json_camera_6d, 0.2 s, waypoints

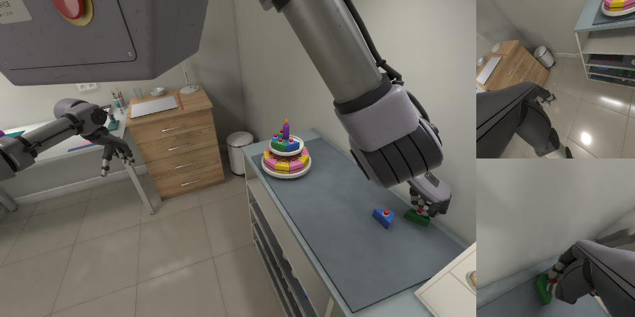R 520 141 642, 11 81 58, 73 33 -59, 6, tips 15 36 124, 21 57 125, 5 58 125, -11 40 65, -27 38 58. L -409 31 775, -1 95 30, -29 28 -91, 96, tips 15 12 123, 26 -105 124, 5 -106 125, -16 -106 122, -40 -102 103. Base. Camera 604, -11 -81 -58
{"right": {"position": [0.520, 0.141, 0.642], "rotation": [0.669, -0.490, 0.558, 0.735, 0.327, -0.594], "gripper": 0.006, "thumb": [0.015, 0.036, 0.124], "index": [0.021, 0.057, 0.125], "middle": [0.005, 0.058, 0.125], "ring": [-0.011, 0.040, 0.065], "little": [-0.027, 0.038, 0.058]}, "left": {"position": [-0.409, 0.031, 0.775], "rotation": [0.956, 0.098, -0.277, -0.294, 0.283, -0.913], "gripper": 0.096, "thumb": [0.015, 0.012, 0.123], "index": [0.026, -0.105, 0.124], "middle": [0.005, -0.106, 0.125], "ring": [-0.016, -0.106, 0.122], "little": [-0.040, -0.102, 0.103]}, "base": [0.000, 0.000, 0.000]}

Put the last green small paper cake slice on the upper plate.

{"right": {"position": [0.520, 0.141, 0.642], "rotation": [0.669, -0.490, 0.558, 0.735, 0.327, -0.594], "gripper": 0.000, "thumb": [0.016, 0.044, 0.122], "index": [0.021, 0.053, 0.124], "middle": [0.005, 0.055, 0.123], "ring": [-0.011, 0.040, 0.062], "little": [-0.027, 0.038, 0.056]}, "left": {"position": [-0.409, 0.031, 0.775], "rotation": [0.956, 0.098, -0.277, -0.294, 0.283, -0.913], "gripper": 0.096, "thumb": [0.015, 0.012, 0.123], "index": [0.026, -0.105, 0.124], "middle": [0.005, -0.106, 0.125], "ring": [-0.016, -0.106, 0.122], "little": [-0.040, -0.102, 0.103]}, "base": [0.000, 0.000, 0.000]}
